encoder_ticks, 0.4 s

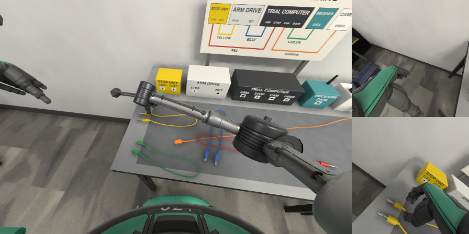R joints 57 2 -72 79 16 -81 76, 518 117 45, 0 8 -100, 100 -8 -1, 27, tips 15 26 124, 24 68 126, 6 68 125, -10 40 66, -21 39 60. L joints 85 99 -73 124 -105 75 -102, 416 403 239, 3 -33 -95, -69 -70 21, 96, tips 15 12 123, 21 -106 124, 4 -106 125, -13 -107 122, -28 -104 102. Torso joints 281. Base. Head 0 49. Camera 115 0 527, 59 0 -80, 0 -100 0
2696,2071,1224,2941,2225,1131,2910,27,15,26,124,24,68,126,6,68,125,-10,40,66,-21,39,60,3015,3177,1212,3454,854,2901,892,96,15,12,123,21,-106,124,4,-106,125,-13,-107,122,-28,-104,102,281,0,0,2048,2048,2601

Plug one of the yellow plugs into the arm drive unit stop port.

2682,2032,1209,2870,2204,1177,2915,27,15,25,124,24,68,125,6,67,125,-10,40,66,-21,39,60,3015,3177,1212,3455,854,2901,893,96,15,12,123,21,-106,124,4,-106,125,-13,-107,122,-28,-104,102,281,0,0,2048,2047,2600
